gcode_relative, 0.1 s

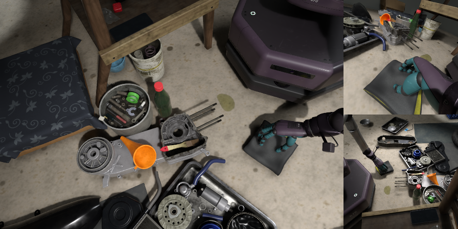R 464 34 37, 38 -13 -92, -9 -99 11, 50, tips 16 20 125, 21 83 126, 4 89 125, -12 90 122, -27 92 108. Camera 801 -151 840, -37 -24 -90, -39 92 -9

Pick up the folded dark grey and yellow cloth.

G91 G1 X0.0 Y0.0 Z0.0 A-0.6 B0.0 C0.0 S9.7
M100 (thumb) 0.5 6.0 -2.6
M100 (index) 0.4 -7.1 -1.8
M100 (middle) 0.0 -7.5 -0.6
M100 (ring) 0.0 -8.1 0.0
M100 (little) -0.1 -8.1 0.3
